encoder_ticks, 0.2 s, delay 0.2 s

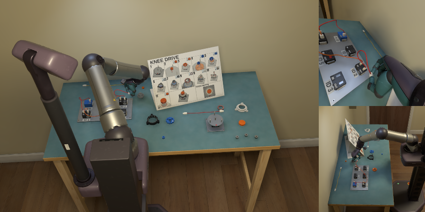R joints -21 63 -45 91 -84 -59 81, 599 19 84, -15 11 -98, 84 54 -6, 2, tips 16 34 106, 18 57 107, 7 45 62, -10 43 56, -22 42 51. Torso joints 794. Base. Camera -791 -227 1429, 69 4 -72, -1 -100 -7
1809,2766,1540,3083,1094,1372,2968,2,16,34,106,18,57,107,7,45,62,-10,43,56,-22,42,51,794,0,0,2048

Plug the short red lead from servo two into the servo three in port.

1826,2724,1598,3223,1207,1361,3000,0,16,39,103,20,51,103,7,45,62,-10,43,56,-21,41,51,794,0,0,2048
